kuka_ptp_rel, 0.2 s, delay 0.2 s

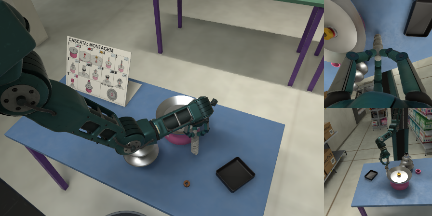R joints 37 23 67 38 -76 107, 479 -222 901, 0 0 -100, -86 -51 1, 11, tips 0 -13 151, 11 6 152, -13 8 152. Torso joints 836. Camera -120 -413 1781, 57 32 -75, 42 -91 -7

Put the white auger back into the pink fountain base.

PTP_REL {A1 -0.02, A2 -0.07, A3 0.20, A4 -0.01, A5 -0.08, A6 0.09}
GRIP(0.0)
